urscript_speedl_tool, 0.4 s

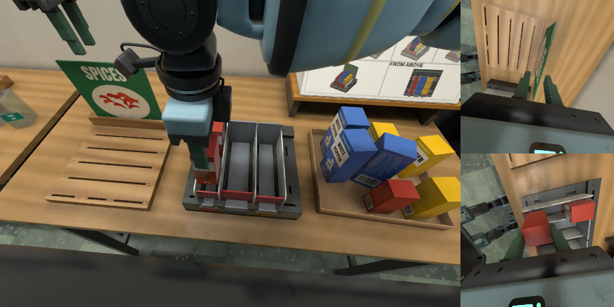R -44 262 199, 0 100 0, 9 0 100, 48. L -295 190 405, 0 100 0, 8 0 100, 28. Base. Camera 1280, 0 81 58, 100 0 0

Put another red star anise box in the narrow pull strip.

speedl(in_tool([0.000, 0.001, 0.021, 0.00, 0.03, 0.00]), a=5) # right
rq_move(156) # right
speedl(in_tool([0.000, 0.000, 0.000, 0.00, 0.00, 0.00]), a=5) # left
rq_move(190) # left
set_base([0.000, 0.000, 0.000])
